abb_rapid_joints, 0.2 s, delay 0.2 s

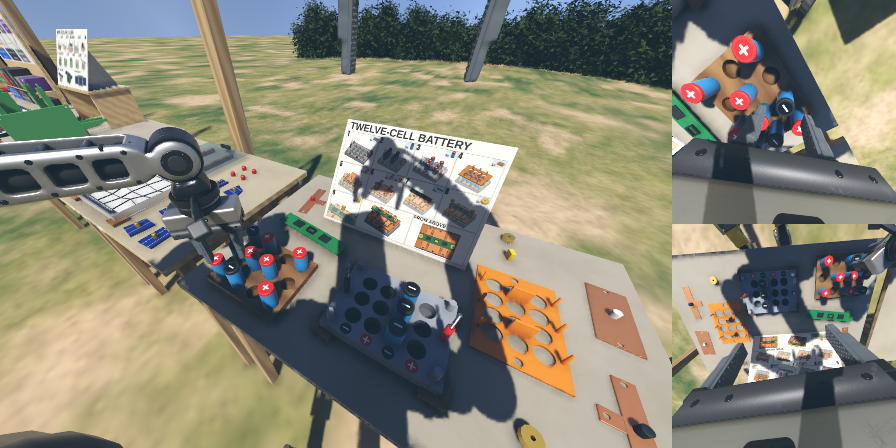R joints 133 5 -93 62 -50 110 -108, 403 5 435, 0 0 -100, 16 99 0, 110. L joints 102 71 -105 119 92 -85 73, 372 297 119, 0 -1 -100, -43 90 -1, 50. Torso joints 427. Base. Head 12 41. Camera 122 18 459, 74 16 -65, 21 -98 0
T_ROB_R: MoveAbsJ [133.4,4.6,-93.5,61.6,-50.5,109.5,-108.1], vmax, fine, tool0;
T_ROB_R: g_MoveTo 110.0;
T_ROB_L: MoveAbsJ [102.2,71.0,-104.6,119.3,92.0,-85.0,72.9], vmax, fine, tool0;
T_ROB_L: g_MoveTo 49.6;
Set_torso [426.9];
Set_base [0.0,0.0,0.0];
Set_head [11.9,40.8];

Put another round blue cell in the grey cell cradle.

T_ROB_L: MoveAbsJ [100.9,71.2,-105.3,118.7,90.6,-84.0,73.8], vmax, fine, tool0;
Set_base [-0.1,0.0,0.0];
